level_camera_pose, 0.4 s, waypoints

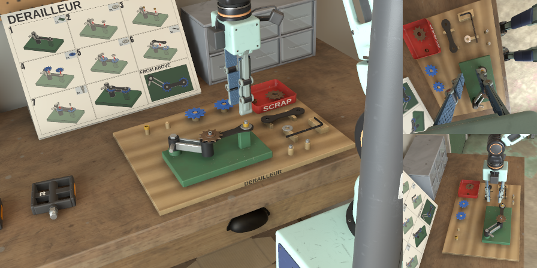R 29 554 995, 0 100 0, 40 0 -92, 37. Base. Camera 1555, -5 53 84, 100 9 0
R507638499500600500540500408037 B500500500

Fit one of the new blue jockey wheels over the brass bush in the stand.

R502646521500600500540500408064
